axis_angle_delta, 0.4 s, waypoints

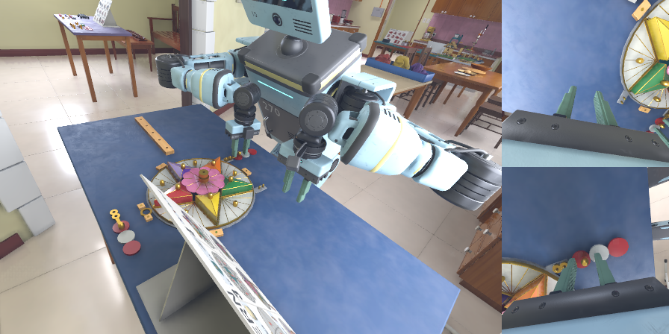R 294 1 22, 0 0 -100, -99 13 0, 34. L 374 310 107, 0 0 -100, 10 -100 0, 34. Base. Camera 788 556 495, -58 -57 -58, -76 63 14

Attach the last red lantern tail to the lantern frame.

right position: 0.0 0.0 0.9; rotation: 0.09 -0.02 1.00 0.9
left position: 0.0 0.0 0.0
base: 0.1 0.0 0.0
